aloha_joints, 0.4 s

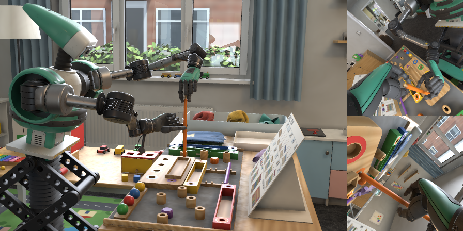R joints 97 5 -115 103 -22 -67 26, 520 175 172, 100 0 3, 0 100 1, 20, tips 15 22 124, 15 71 125, 7 43 74, -10 40 66, -22 39 59. L joints 110 46 -81 76 128 -94 -66, 526 171 293, 0 0 -100, 23 97 0, 0, tips 4 -37 124, 26 -55 125, 7 -45 70, -10 -42 62, -22 -41 56. Torso joints 192. Base. Camera 731 -1541 549, -15 97 -19, 99 15 1
[1.920, 0.807, -1.408, 1.320, 2.232, -1.632, -1.157, 0.00, 0.004, -0.037, 0.124, 0.026, -0.055, 0.125, 0.007, -0.045, 0.070, -0.010, -0.042, 0.062, -0.022, -0.041, 0.056, 1.697, 0.089, -2.008, 1.796, -0.389, -1.162, 0.453, 0.21, 0.015, 0.022, 0.124, 0.015, 0.071, 0.125, 0.007, 0.043, 0.074, -0.010, 0.040, 0.066, -0.022, 0.039, 0.059, 0.192, 0.000, 0.000, 0.000]

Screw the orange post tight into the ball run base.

[1.919, 0.807, -1.408, 1.320, 2.232, -1.632, -1.158, 0.10, 0.015, -0.029, 0.124, 0.015, -0.063, 0.125, 0.007, -0.045, 0.070, -0.010, -0.042, 0.062, -0.022, -0.041, 0.056, 1.697, 0.089, -2.008, 1.796, -0.389, -1.162, 0.453, 0.21, 0.015, 0.021, 0.124, 0.015, 0.071, 0.125, 0.007, 0.043, 0.075, -0.010, 0.040, 0.066, -0.021, 0.039, 0.060, 0.192, 0.000, 0.000, 0.000]
